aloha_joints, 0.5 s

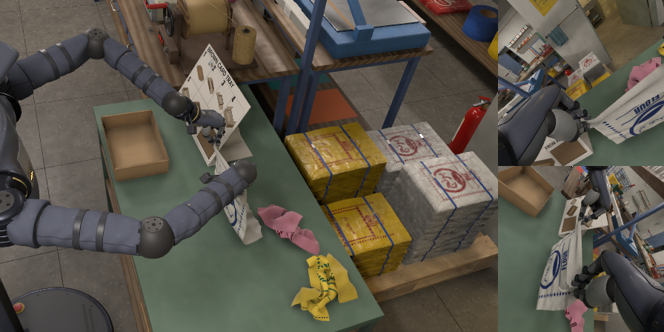R joints 89 29 -93 60 116 -52 -55, 691 -115 1111, 17 0 -98, 27 96 5, 0, tips 12 36 124, 24 48 125, 6 50 127, -10 43 56, -22 42 51. L joints 98 27 -110 86 50 -55 79, 691 102 1109, 18 0 -98, -98 0 -18, 0, tips 15 -36 124, 24 -48 125, 5 -40 121, -10 -43 56, -22 -42 51. Torso joints 828. Base. Camera 226 -1037 2270, 33 62 -72, 93 -36 11
[1.704, 0.467, -1.912, 1.494, 0.872, -0.964, 1.373, 0.00, 0.015, -0.036, 0.124, 0.024, -0.048, 0.125, 0.005, -0.040, 0.121, -0.010, -0.043, 0.056, -0.022, -0.042, 0.051, 1.547, 0.500, -1.621, 1.054, 2.019, -0.915, -0.957, 0.00, 0.012, 0.036, 0.124, 0.024, 0.048, 0.125, 0.006, 0.050, 0.127, -0.010, 0.043, 0.056, -0.022, 0.042, 0.051, 0.828, 0.000, 0.000, 0.000]

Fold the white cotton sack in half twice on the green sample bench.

[1.618, 0.533, -1.962, 1.701, 0.760, -1.029, 1.535, 0.00, 0.018, -0.059, 0.115, 0.020, -0.036, 0.119, 0.005, -0.038, 0.119, -0.011, -0.042, 0.056, -0.021, -0.041, 0.051, 1.465, 0.620, -1.697, 1.307, 1.986, -0.833, -0.916, 0.00, 0.018, 0.060, 0.115, 0.020, 0.037, 0.120, 0.005, 0.036, 0.118, -0.010, 0.043, 0.055, -0.022, 0.042, 0.051, 0.828, 0.000, 0.000, 0.000]
